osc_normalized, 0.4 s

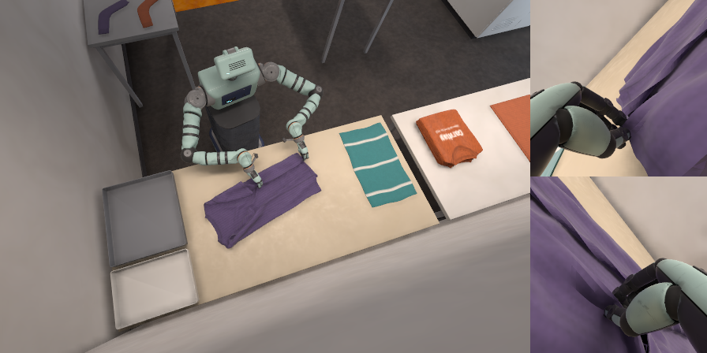R 642 -108 30, 24 3 -97, 96 10 25, 0, tips 15 40 102, 18 51 106, 3 48 105. L 616 209 35, 32 4 -95, -94 -10 -32, 0, tips 13 -42 101, 19 -50 106, 4 -38 101. Base. Camera 1051 -319 1430, -29 18 -94, 46 89 3

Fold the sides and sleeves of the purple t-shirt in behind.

[0.031, 0.004, 0.002, -0.008, 0.081, -0.001, 0.49, -0.026, -0.240, 0.096, 0.009, 0.158, 0.061, 0.000, 0.108, 0.037, 0.030, -0.001, -0.004, -0.016, 0.103, 0.000, 0.59, -0.028, 0.239, 0.093, 0.007, -0.157, 0.061, -0.004, -0.093, 0.029, 0.000, 0.000, 0.000]
